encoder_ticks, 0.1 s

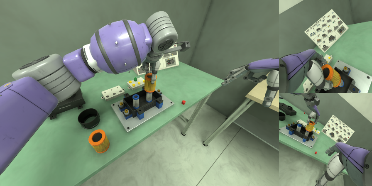R joints 109 91 -58 116 99 -72 1, 439 -349 1052, -1 0 -100, 90 43 -1, 96, tips 15 -12 123, 23 106 124, 6 106 125, -10 41 66. L joints 117 8 -73 86 48 -101 77, 584 -52 1019, 0 0 -100, -99 -16 0, 48, tips 15 -11 124, 24 -74 125, 6 -75 126, -11 -43 56. Torso joints 380. Base. Head 0 41. Camera 186 0 1267, 75 0 -66, 0 -100 0
3289,3086,1384,3373,3174,1234,2062,96,15,-12,123,23,106,124,6,106,125,-10,41,66,3382,2142,1218,3031,2598,901,2924,48,15,-11,124,24,-74,125,6,-75,126,-11,-43,56,380,0,0,2048,2049,2517

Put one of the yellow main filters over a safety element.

3288,3086,1383,3373,3174,1234,2062,96,15,-12,123,23,106,125,6,106,125,-10,41,66,3379,2143,1217,3032,2596,903,2925,34,16,-30,122,23,-65,123,6,-65,123,-11,-43,56,380,0,0,2048,2049,2517
